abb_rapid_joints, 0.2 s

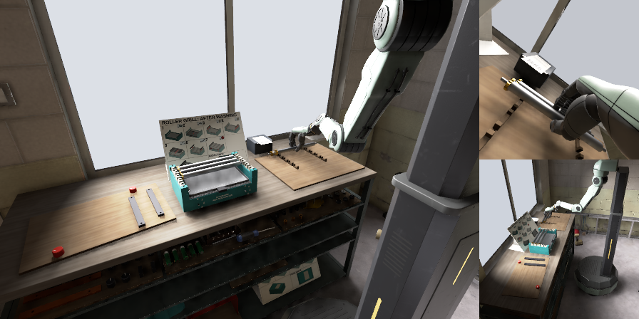R joints 27 25 62 33 -46 -45, 744 -214 59, 24 2 -97, 97 7 24, 16, tips 20 37 148, 31 72 150, 8 72 150, -14 51 67. Torso joints 697. Base. Camera -350 574 633, 83 -34 -44, -38 -92 -1
MoveAbsJ [26.6,25.5,62.4,33.3,-46.1,-44.9], vmax, fine, tool0;
g_MoveTo 16.5;
Set_thumb [19.5,36.9,148.3];
Set_index [30.6,72.4,149.6];
Set_middle [7.9,72.4,149.9];
Set_ring [-13.8,51.3,67.4];
Set_torso [697.4];
Set_base [0.0,0.0,0.0];

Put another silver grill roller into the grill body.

MoveAbsJ [26.4,24.7,65.4,32.1,-47.8,-43.1], vmax, fine, tool0;
g_MoveTo 1.7;
Set_thumb [20.7,52.7,143.6];
Set_index [29.7,64.8,147.7];
Set_middle [7.2,64.5,146.9];
Set_ring [-13.7,51.3,67.3];
